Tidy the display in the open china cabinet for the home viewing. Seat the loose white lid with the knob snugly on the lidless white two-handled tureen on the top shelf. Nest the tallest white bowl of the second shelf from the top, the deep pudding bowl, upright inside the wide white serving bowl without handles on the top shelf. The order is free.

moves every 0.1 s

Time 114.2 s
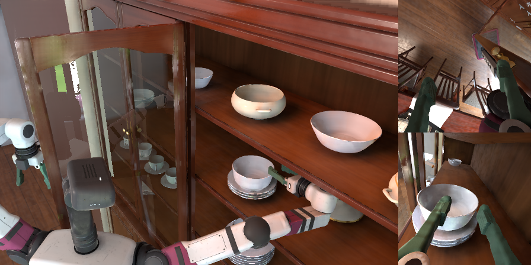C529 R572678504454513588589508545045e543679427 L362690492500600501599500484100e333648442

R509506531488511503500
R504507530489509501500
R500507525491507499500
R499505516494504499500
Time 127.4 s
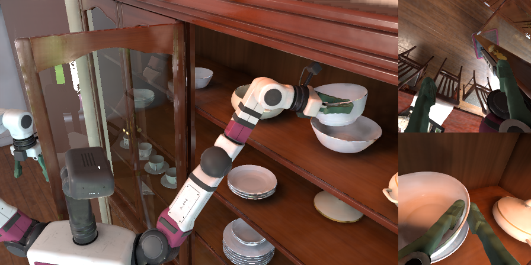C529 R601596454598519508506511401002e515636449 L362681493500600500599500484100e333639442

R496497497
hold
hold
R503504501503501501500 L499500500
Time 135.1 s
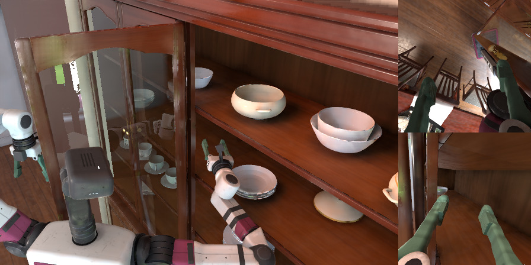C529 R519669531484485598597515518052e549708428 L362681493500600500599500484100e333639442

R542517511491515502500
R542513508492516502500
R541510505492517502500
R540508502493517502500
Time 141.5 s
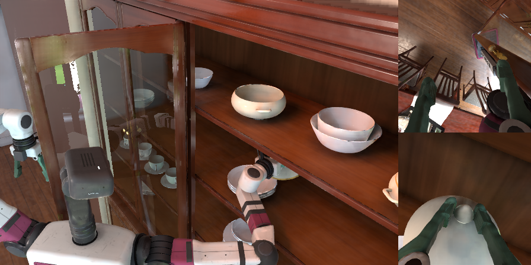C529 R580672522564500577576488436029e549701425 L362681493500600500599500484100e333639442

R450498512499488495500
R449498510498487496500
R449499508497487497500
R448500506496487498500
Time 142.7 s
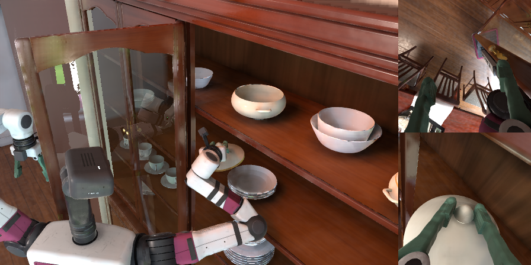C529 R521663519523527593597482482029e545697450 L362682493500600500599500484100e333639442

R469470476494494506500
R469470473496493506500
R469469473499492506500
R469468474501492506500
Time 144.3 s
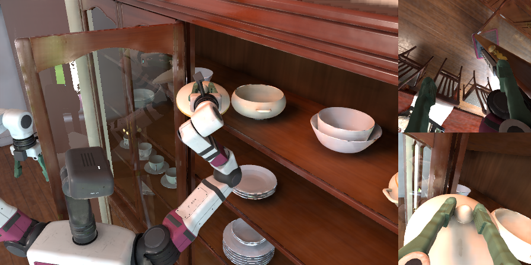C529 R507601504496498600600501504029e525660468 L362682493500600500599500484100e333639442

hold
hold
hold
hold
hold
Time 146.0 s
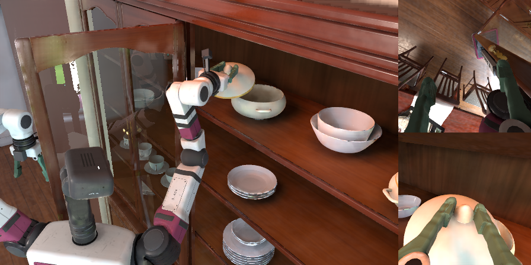C529 R529592520553496585585509447029e499654483 L362681493500600500599500484100e333639442

R513502508496517501500
R514503506494515501500
R517505504491513503500
R521505501489511504500
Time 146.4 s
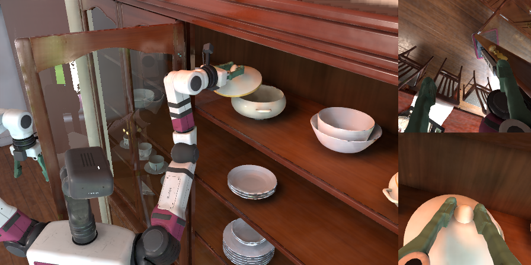C529 R536594524571506570570504428029e492650483 L362682493500600500599500484100e333639442

R524505500489507505500
R526505499491502507500
R526504499494499507500
R523504500496497505500
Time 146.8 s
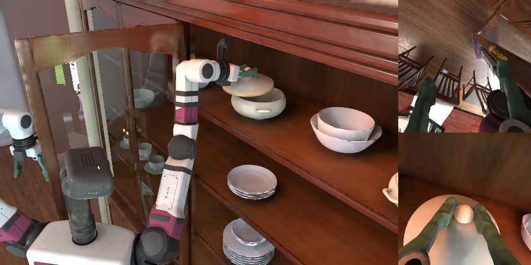C529 R547596524574523564565500424029e491640474 L362682493500600500599500484100e333639442

R520506504499498503500
R518508508500499501500
R513509509
R508510508499499501500
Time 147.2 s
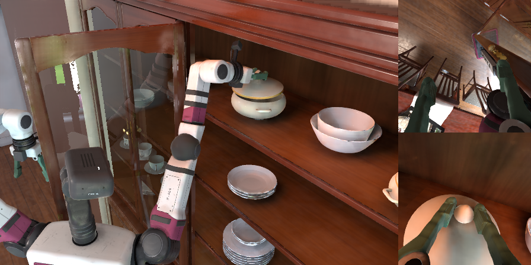C529 R555600527572526565567500426029e494638471 L362681492500600500599500484100e333639442

R504509505498500502500
R501508501498501502500
R499507498498500502500
R500507498498500502500
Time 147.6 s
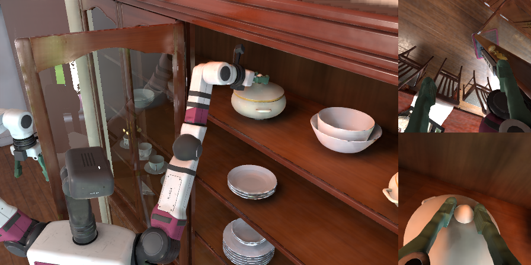C529 R556604529571530564567500426029e495639472 L362682493500600500599500484100e333639442

hold
R500501500499500500500
hold
hold
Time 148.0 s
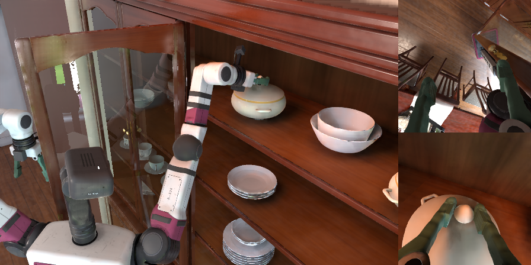C529 R557605529571532563567500426029e495639472 L362681492500600500599500484100e333639442

R499501500500500500521
hold
hold
hold
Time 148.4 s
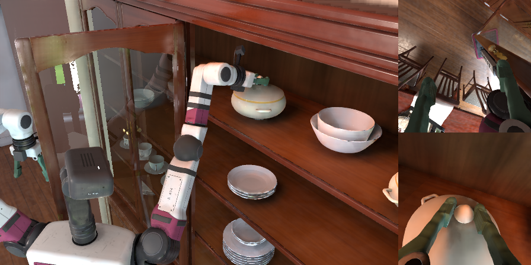C529 R557605528571531563567500426029e495640472 L362681493500600500599500484100e333639442

hold
hold
hold
hold
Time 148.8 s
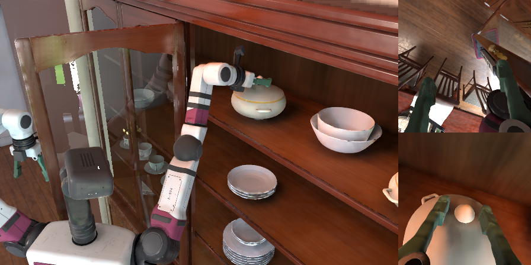C529 R556606529571532563567500426050e495640472 L362682493500600500599500484100e333639442

R499499499
R494495494499502500500
R487492488499504500500
R480489481499506500500
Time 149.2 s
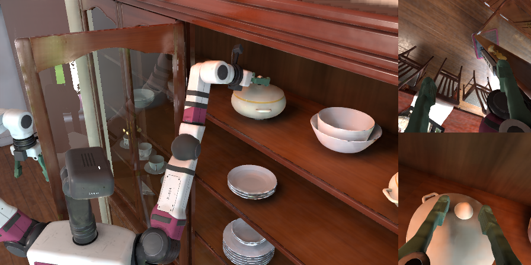C529 R554604526572532561565499424050e493639472 L362681493500600500599500484100e333639442

R476488478499508499500
R474490477498511498500
R474494478498513498500
R474496478499514498500
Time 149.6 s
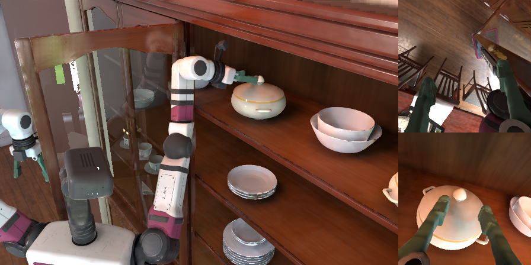C529 R543599516582531549552496415050e487639474 L362681492500600500599500484100e333639442

R474498478500515498500
R477500481501513498500
R482501484501510499500
R490501491
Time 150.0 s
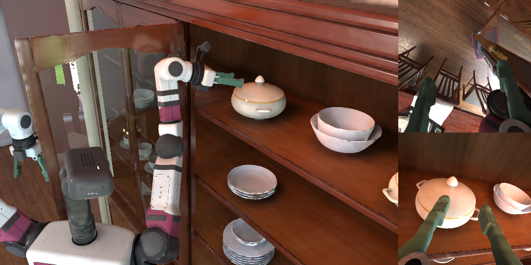C529 R532599508590528533536496407050e481642478 L362682493500600500599500484100e333639442

R498501497
hold
hold
hold
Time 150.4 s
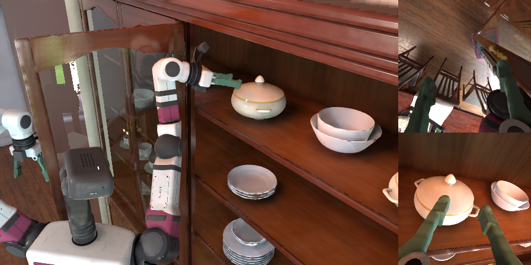C529 R532599507590528532535496406050e480642478 L362681492500600500599500484100e333639442

hold
hold
hold
hold
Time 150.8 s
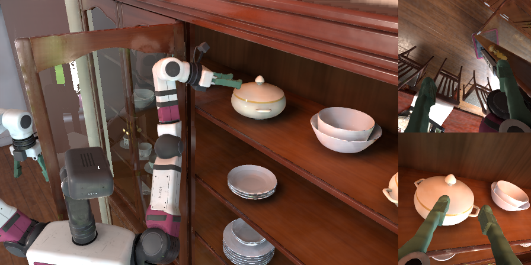C529 R532599507590528532535496406050e480642478 L362682493500600500599500484100e333639442

hold
hold
hold
hold
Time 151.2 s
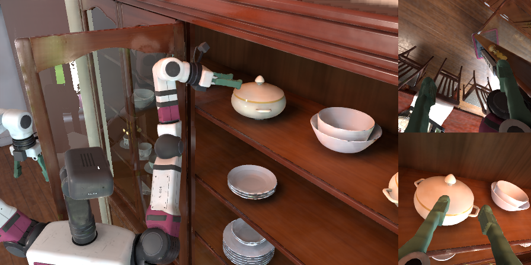C529 R532599507590528532535496406050e480642478 L362681493500600500599500484100e333639442

hold
hold
hold
hold
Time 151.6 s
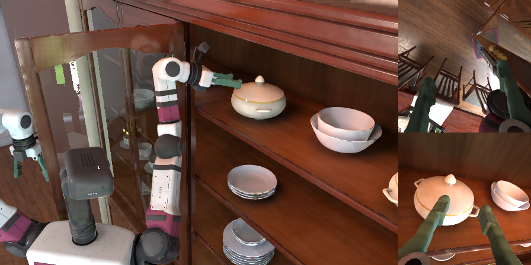C529 R532599507590528532535496406050e480642478 L362681493500600500599500484100e333639442

done
